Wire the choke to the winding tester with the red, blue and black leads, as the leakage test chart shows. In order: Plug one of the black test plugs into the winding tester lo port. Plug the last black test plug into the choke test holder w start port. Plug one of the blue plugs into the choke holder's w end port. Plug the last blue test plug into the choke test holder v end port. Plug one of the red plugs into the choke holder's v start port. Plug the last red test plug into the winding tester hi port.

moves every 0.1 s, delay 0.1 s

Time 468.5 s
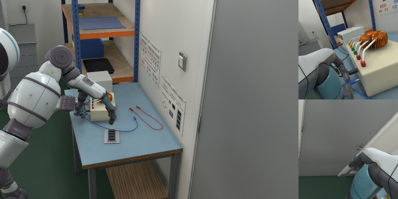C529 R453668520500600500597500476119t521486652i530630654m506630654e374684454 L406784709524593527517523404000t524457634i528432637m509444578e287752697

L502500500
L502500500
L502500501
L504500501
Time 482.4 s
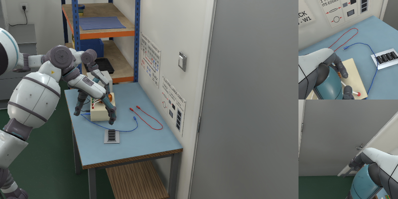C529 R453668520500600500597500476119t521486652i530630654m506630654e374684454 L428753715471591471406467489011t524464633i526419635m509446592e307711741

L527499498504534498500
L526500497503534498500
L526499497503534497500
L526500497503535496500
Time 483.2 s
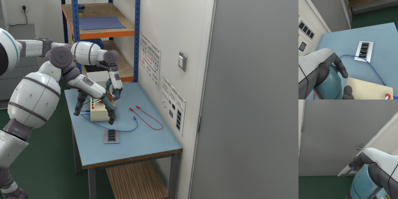C529 R453668520500600500597500476119t521486652i530630654m506630654e375684454 L449753714470595513436470570011t524464633i526419635m509446592e342687750

L517499499500525497500e528482498
L514500499500523497500e520503494
L515501499499525496500e519519490
L519500498499528495500
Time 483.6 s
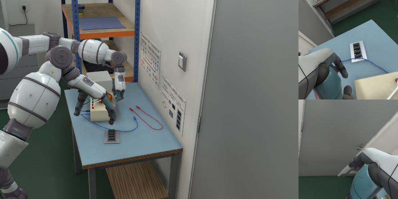C529 R453668520500600500597500476119t521486652i530630654m506630654e374684454 L456754713481595523465471589011t524464633i526419635m509446592e354680749

L521501497498531495500
L522502497498533494500
L522502498496534494500
L521503498495534495500
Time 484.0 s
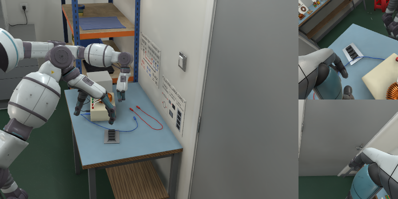C529 R453668520500600500597500476119t521486652i530630654m506630654e375684454 L465754712499597524503476597011t524464633i526419635m509446592e362691742

L521504499495534495500
L521506500494534496500
L521509500493534497500
L520512499493534498500e536506475
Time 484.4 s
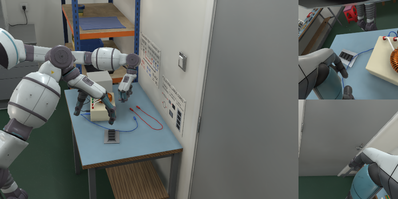C529 R453668520500600500597500476119t521486652i530630654m506630654e375684454 L475755711515598512547482586011t524464633i526419635m509446592e374698733

L521517500493533498500e538498476
L522521500493532499500e542492474
L520529501493528500500e542494471
L517534500495522501500e538500468
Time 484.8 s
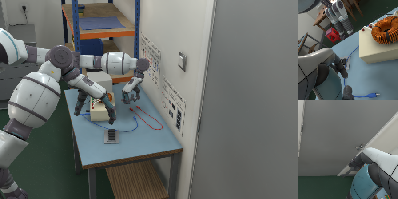C529 R453668520500600500597500476119t521486652i530630654m506630654e374684454 L484762710519598491581490557011t524464633i526419635m509446592e389698722

L512533501498513501500e527504472
L507526500e516505480
L503515501
L500507500
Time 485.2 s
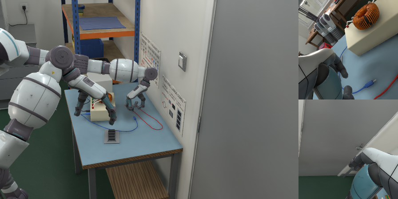C529 R454668520500600500597500476119t521486652i530630654m506630654e375684454 L489774709514597481592494539011t524464633i526419635m509446592e401699711

L499503501501500499500
hold
hold
L499507502504500502500
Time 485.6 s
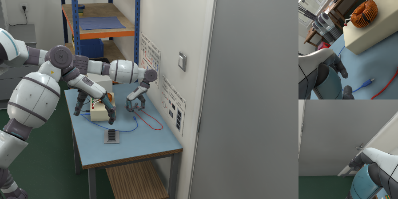C529 R453668520500600500597500476119t521486652i530630654m506630654e374684454 L489776709515597482592493539011t524464633i526419635m509446592e401699710

L498513503509500504500
L497519504517501507500
L498522504523501508500
L498525503527501509500
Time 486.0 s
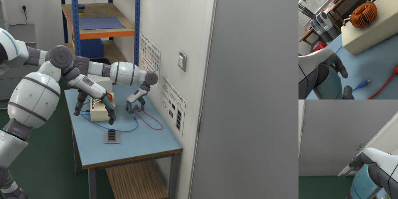C529 R453668520500600500597500476119t521486652i530630654m506630654e374684454 L488780711510599494592493538011t524464633i526419635m509446592e403700707

L498526503527501509500
L499524502520501507500
L499523501512500504500
L499518501
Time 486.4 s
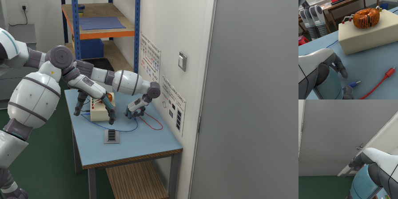C529 R453668520500600500597500476119t521486652i530630654m506630654e374684454 L487790714501596527594490533011t524464633i526419635m509446592e410703695

L499513500
L500506501
hold
Li499499502
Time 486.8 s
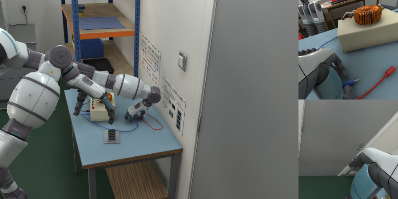C529 R453668520500600500597500476119t521486652i530630654m506630654e374684454 L486794714499595531594490533011t524464633i526421633m509446592e412704690

Li499498503
hold
Lt501497500i500501502
L501505501t500495500i500503501
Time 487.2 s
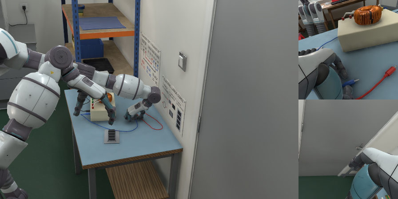C529 R453668520500600500597500476119t521486652i530630654m506630654e374684454 L486794714499595531594490533010t524464633i526420634m509446592e412704690

Lt500496500
L501504502t500497500i500503501
Lt500503500i500503501
Li500503501
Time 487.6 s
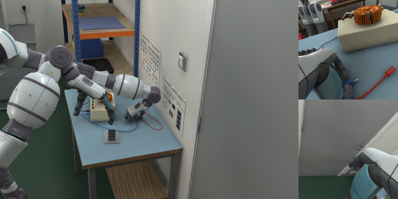C529 R453668520500600500597500476119t521486652i530630654m506630654e374684454 L486794714499595531594490533005t524460633i527423634m509446592e412704690

Li500503501
Li500503501
Li500503501
Li500503501
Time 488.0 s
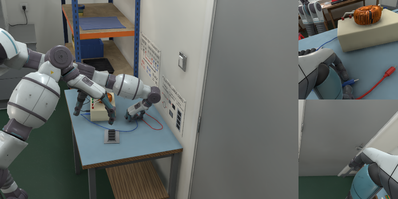C529 R453668520500600500597500476119t521486652i530630654m506630654e374684454 L486794714499595531594490533007t524463633i527427634m509446592e412704691

Li500503501
Li500503501
Li500503501
Li500503501
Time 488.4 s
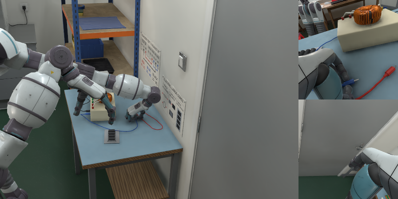C529 R453668520500600500597500476119t521486652i530630654m506630654e374684454 L486795714499595531594490533005t524463633i527430634m509446592e412704691

Li500503501
Li500503501
Lt501493498i501503499m500500499
Lt501487496i501507496m500500496
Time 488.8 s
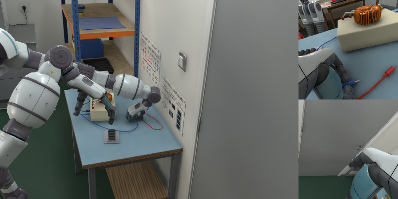C529 R453668520500600500597500476119t521486652i530630654m506630654e374684454 L487795714499595531594490533003t524463633i528434634m509446592e412704691

Lt502484493i502511493
Lt501486494m500500496
L500502500t502485494i503513493m500500496
Lm500500496
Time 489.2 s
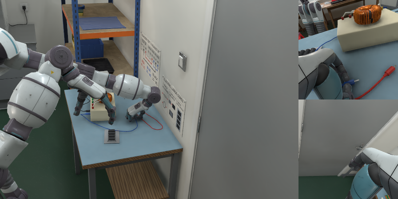C529 R453668520500600500597500476119t521486652i530630654m506630654e374684454 L487795715499595531594490533000t524459632i528434634m509445587e412704691

Lm500500496
Lm500500496
hold
Lm500500497
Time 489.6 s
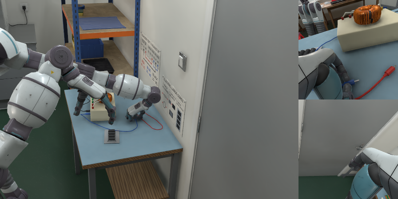C529 R453668520500600500597500476119t521486652i530630654m506630654e374684454 L487795715499595531594490533000t524459633i528434634m509445582e412704691

hold
Lm500499498
hold
hold
Le499507496
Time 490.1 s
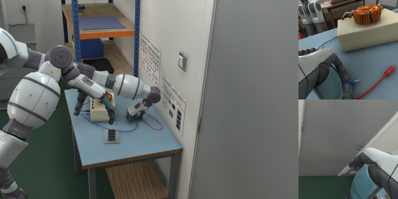C529 R453668520500600500597500476119t521486652i530630654m506630654e374684454 L487795715499595531594490533000t524459633i528434635m509444579e412704691

L500501500
L500496500
L500489500
L500480499t501490496i502510494m500500499
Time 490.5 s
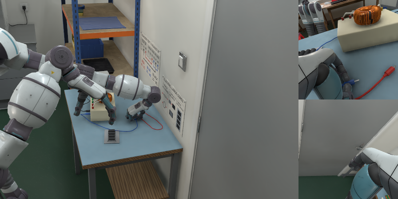C529 R453668520500600500597500476119t521486652i530630654m506630654e374684454 L487794715499595531594490533000t524459633i528433635m509444579e411706691

L498473497500499500500t500495498i501507496
L493467492500494500500t500494498
L487466486500487500500t501492497i502509495e484492529
L481475479500478500500t501490496i502510494e481495529
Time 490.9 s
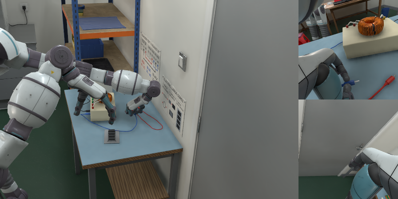C529 R453668520500600500597500476119t521486652i530630654m506630654e374684454 L485782712499595532592489538000t524459633i528433635m509444578e407704698

L476486476500472500500t502489495i503511493e478503525
L476495476500469501500t502487494i503512492e476510519
L478497481499467500500t502486494i501514491e475510519
L479499483499467500500i499513492
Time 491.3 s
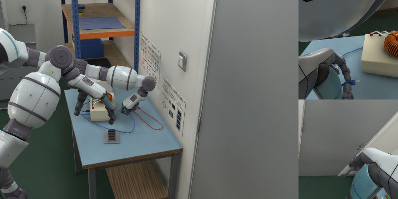C529 R453668520500600500597500476119t521486652i530630654m506630654e374684454 L475776703487594531571487569000t523459633i529434635m509444578e398705710

L479499486499467500500
L479500487499467500500
L478500489499467500500
L477499489500467500500
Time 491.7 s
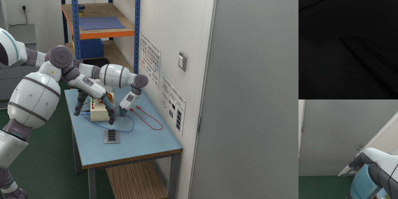C529 R453668520500600500597500476119t521486652i530630654m506630654e374684454 L466776697476594523534486593000t524459633i528434635m509444578e386708719

L476499490500467500500
L476498491499467500500e454489532
L476498492499467500500
L476498494499468500500
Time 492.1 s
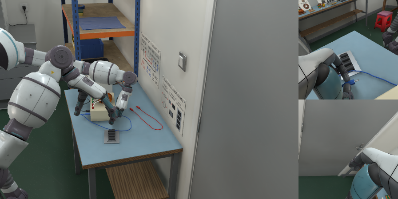C529 R453668520500600500597500476119t521486652i530630654m506630654e374684454 L456775693468594512490484598000t524459633i528434635m509444578e370706731

L477499496499470500500e460461533
L480499497499474500500e469454530
L484499497499478500500e477457523
L485501497499481500500
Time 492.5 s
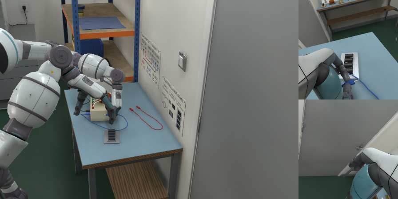C529 R453667520500600500597500476119t521486652i530630654m506630654e374684454 L447774691465594499454483587000t524459633i528434635m509444578e355693744

L487500498499483499500
L490500499499487499500
L493500499499491500500
L495500499499493500500
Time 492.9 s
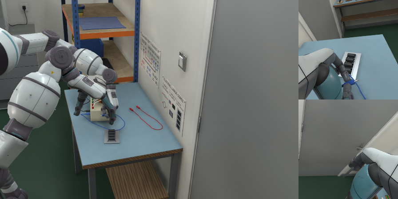C529 R453668520500600500597500476119t521486652i530630654m506630654e374684454 L442774689466594492437484576000t524459633i528434635m509444578e349678750

L494501500500493500500t502491496i502510493
L494500499500493500500t501495498i501507495
L494500499500493500500e499483503
L495500498500493500500
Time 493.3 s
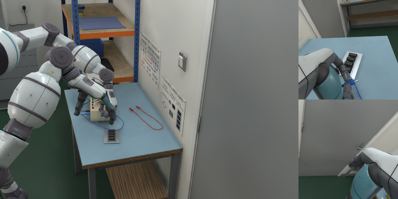C529 R453668520500600500597500476119t521486652i530630654m506630654e374684454 L440774689467594488430484569000t524459633i528434635m509444578e349668752

L494500499500493500500
L495499499500494500500e486507502
L490500498500489500500e474517502
L484500497500481500500e458524502
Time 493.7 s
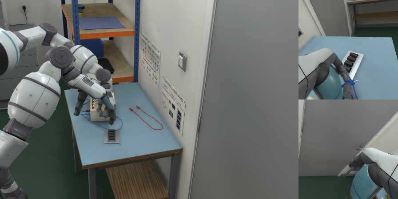C529 R453668520500600500597500476119t521486652i530630654m506630654e374684454 L438774688468594485423483562000t524459633i528434635m509444578e345668753

L477500496500474501500
L473498496500471501500t501493498i502509495
L472497496500469500500t501491497i502510493
L472498497500468500500t502489496i503511492
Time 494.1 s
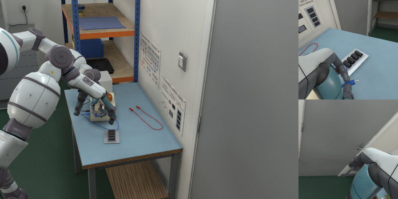C529 R453668520500600500597500476119t521486652i530630654m506630654e374684454 L429773687474593474406482531000t524460633i528434635m509444578e325677755

L472499497500468501500t502488495i503513491
L471499497500468501500t502486494i501514490
L471499498500468500500
L471500500500468500500
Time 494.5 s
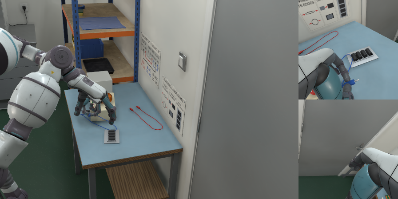C529 R453668520500600500597500476119t521486652i530630654m506630654e374684454 L418773686487593465403482486000t524459633i528434635m509444578e300689750

L471501503500468501500
L472501506499468501500e454537462
L473501509499468501500
L475502512500468501500
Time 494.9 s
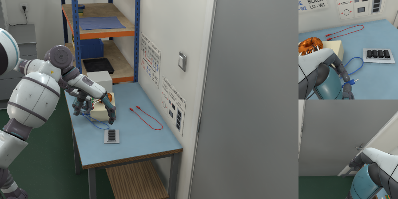C529 R453668520500600500597500476119t521486652i530630654m506630654e374684454 L407772688504592462419481445000t524459633i528434635m509444578e277706737

L479500514500468501500
L482502517499468501500e482532463
L485503520499469501500e490531466
Re498498500 L489502522499469501500e497533468
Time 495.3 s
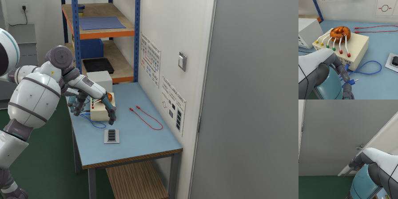C529 R453668520500600500597500476119t521487652i530630654m506630655e375685454 L400772696521592466451480415000t524459633i528434635m509444578e263719720

L488506524499468502500e502533468
L492501525500468501500e508532472
L488506530500469502500e510528476
L489508538500471501500e511524479
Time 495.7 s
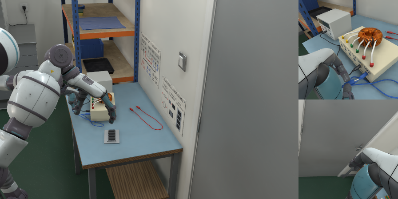C529 R453668520500600500597500476119t521486652i530630654m506630654e374683454 L396773707533592477493479403000t524459633i528434635m509444578e261732707

L494510541499476500500e512519485
L501519535500486501500e514512495
L508526525500494502500e514508502
L513522513
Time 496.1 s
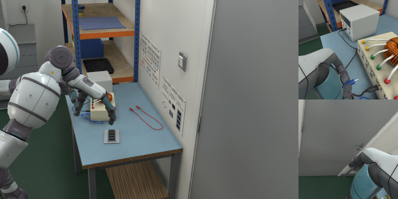C529 R453668520500600500597501476119t521486652i530630654m506630654e374685454 L395778723538591487520478405000t524459633i528434635m509444578e264739701

L511516505
L505510500t502487495
Lt501491497i502510493
Lt501495499i502507495
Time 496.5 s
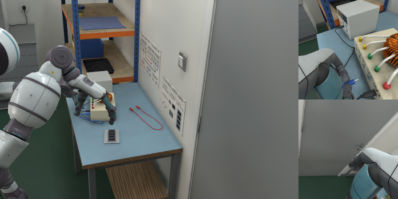C529 R453668520500600500597500476119t521486652i530630654m506630654e374684454 L398784725538592487521478405000t524459633i528434635m509444578e269741701

hold
hold
hold
L504500502500502502500
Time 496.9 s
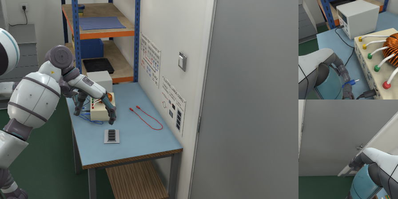C529 R453668520500600500597500476119t521486652i530630654m506630654e374684454 L398784725538592487521478405000t525460633i529434635m509444578e269741701

L508500504499504505500
L509500505499504506500
L507501504499504505500
L504500502
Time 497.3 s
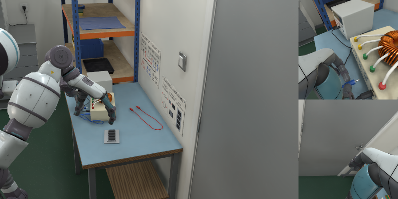C529 R453668520500600500597500476119t521486652i530630654m506630654e374684454 L401784726531594485518478404000t525460633i529434635m509444578e273741705

hold
hold
hold
hold
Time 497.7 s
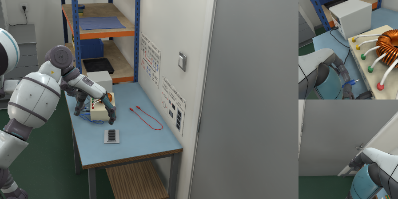C529 R453668520500600500597500476119t521486652i530630654m506630654e374684454 L401784726530594484517478404000t525460633i529434635m509444578e274740707

hold
L501501500
L503502501
L505503501
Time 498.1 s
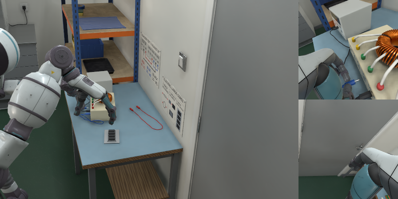C529 R453668520500600500597500476119t521486652i530630654m506630654e374684454 L402784726530594484517478404000t525460633i529434635m509444578e274740707

L506502501
L506500501
L505500501
L504500501e504498505
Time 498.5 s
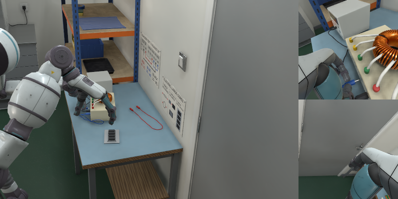C529 R453668520500600500597500476119t521486652i530630654m506630654e374684454 L404785727530594484517478404000t525460633i529434635m509444578e277741707

hold
L502500501
L502500500
L503500500
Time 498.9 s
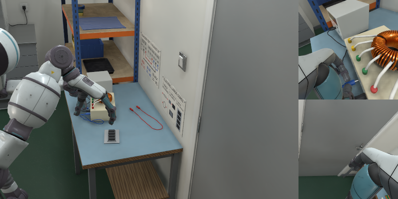C529 R453668520500600500597500476119t521486652i530630654m506630654e374684454 L405785727530594484517478404000t524460633i529434635m509444578e278741708

L503500500
L503501501
L504500501t502494498i501508495
L500500500t502492497i501509493
